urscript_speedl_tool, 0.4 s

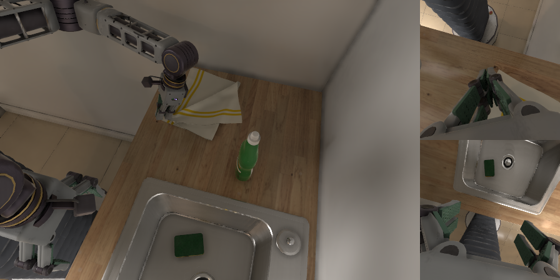R -234 452 81, 0 100 0, -25 0 -97, 112. L -144 662 474, -32 94 -11, -32 0 95, 2. Camera 1625, 1 87 49, 100 -2 0

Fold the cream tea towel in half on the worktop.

speedl(in_tool([0.000, 0.000, 0.000, 0.00, 0.00, 0.00]), a=5) # right
rq_move(0) # right
speedl(in_tool([0.016, 0.040, 0.061, 0.00, 0.00, 0.00]), a=5) # left
rq_move(255) # left
